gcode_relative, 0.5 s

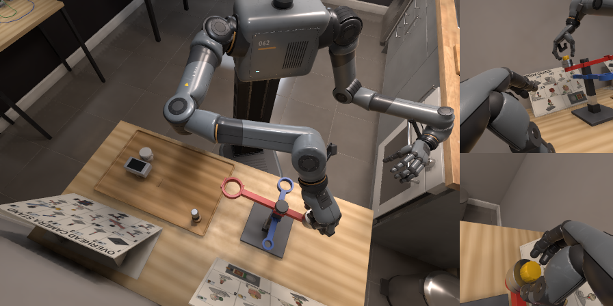R 647 -22 318, -1 -2 -100, 93 36 -2, 43, tips 17 16 123, 26 76 125, 6 75 124, -13 41 61. L 494 353 209, 15 -73 -67, -68 41 -60, 96, tips 17 13 122, 29 -106 123, 6 -107 125, -18 -107 121. Base. Camera 795 -291 976, -50 9 -86, 16 99 1

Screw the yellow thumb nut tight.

T1 G91 G1 X2.4 Y0.7 Z-0.1 A1.5 B1.0 C56.6 S43.5
T1 M100 (ring) 0.2 -1.2 4.2
